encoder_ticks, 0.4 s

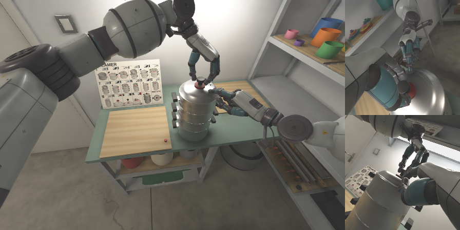R joints 70 90 -79 133 -61 -21 135, 588 -279 271, 63 37 -69, 59 34 73, 0, tips 44 96 117, 40 136 149, 7 50 81. L joints 107 10 -77 74 113 -80 -54, 680 -204 358, 0 1 -100, 48 88 1, 33, tips 22 -30 153, 34 -84 155, 9 -83 155. Torso joints 497. Base. Head -8 47. Camera 183 -11 684, 68 -9 -73, -14 -99 0
2849,3072,1154,3556,1353,1805,3581,0,44,96,117,40,136,149,7,50,81,3264,2159,1173,2895,3331,1141,1428,33,22,-30,153,34,-84,155,9,-83,155,497,0,0,2048,1957,2583

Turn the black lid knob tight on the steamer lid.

2851,3071,1156,3553,1394,1818,3543,0,44,96,117,39,118,154,7,50,81,3328,2251,1076,3080,3151,1387,1960,37,21,-29,153,34,-87,155,9,-87,155,495,0,0,2048,1957,2583
